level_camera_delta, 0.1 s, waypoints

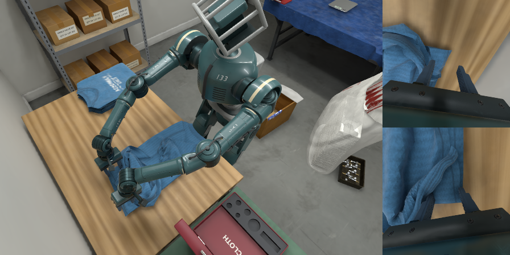R -372 1053 539, 2 100 -9, -76 -5 -65, 54. L -273 996 355, -23 97 -9, -73 -23 -64, 50. Base. Camera 1871, 0 80 60, 100 0 0

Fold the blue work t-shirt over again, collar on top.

R500501500500500500500 L498518497502502502500 B500500500
